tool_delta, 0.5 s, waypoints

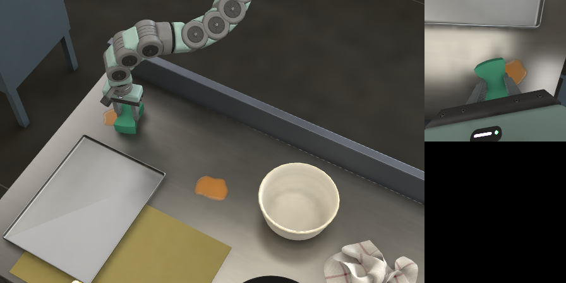R -287 1707 1231, 1 100 1, -97 1 25, 42. Base. Camera 1729, -1 83 55, 100 1 0

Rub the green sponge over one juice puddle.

R496577503499501500498 B500500500
